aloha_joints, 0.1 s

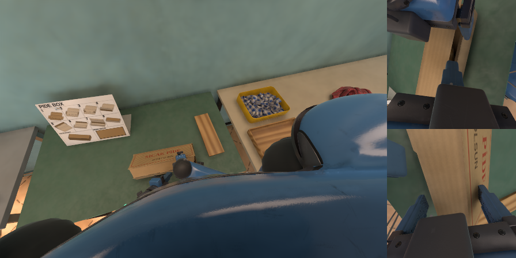R joints -58 -17 127 -19 -100 -32, 287 -15 106, 36 -3 -93, 93 -8 36, 93. L joints -44 -52 137 -2 -38 -58, 239 70 127, 54 -49 -68, -77 4 -64, 0. Torso joints 733. Base. Camera 92 -19 841, 45 -15 -88, -31 -95 0
[-0.766, -0.900, 2.386, -0.033, -0.663, -1.015, 0.00, -1.019, -0.294, 2.219, -0.329, -1.738, -0.558, 0.99, 0.733, 0.000, 0.000, 0.000]

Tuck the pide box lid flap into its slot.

[-0.645, -0.877, 2.404, 0.106, -0.708, -1.203, 0.00, -1.014, -0.290, 2.215, -0.324, -1.741, -0.562, 0.99, 0.733, 0.000, 0.000, 0.000]
